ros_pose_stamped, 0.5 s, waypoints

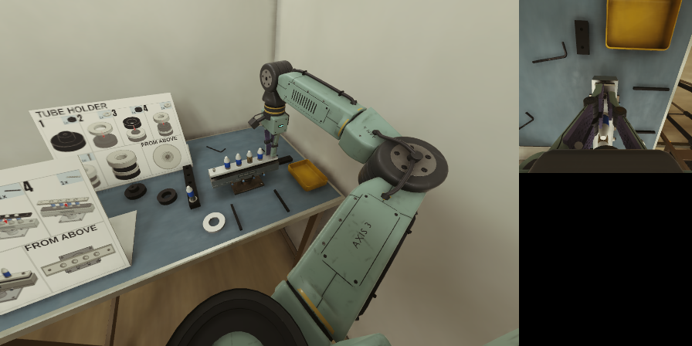R 719 -211 122, 0 0 -100, -99 -16 0, 5. Base. Head -16 43. Camera 236 -23 494, 70 -20 -68, -28 -96 0
pose: {position: {x: 0.7193, y: -0.2110, z: 0.1223}, orientation: {x: 0.762, y: -0.648, z: 0.001, w: 0.001}}
gripper: {position: 0.0050}
base: {forward: 0.0000, left: 0.0000, turn_left: 0.000}
head: {pan: -0.281, tilt: 0.749}

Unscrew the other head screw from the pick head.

pose: {position: {x: 0.7212, y: -0.2115, z: 0.1223}, orientation: {x: 0.994, y: -0.106, z: 0.001, w: 0.000}}
gripper: {position: 0.0000}
base: {forward: -0.0007, left: -0.0005, turn_left: 0.000}
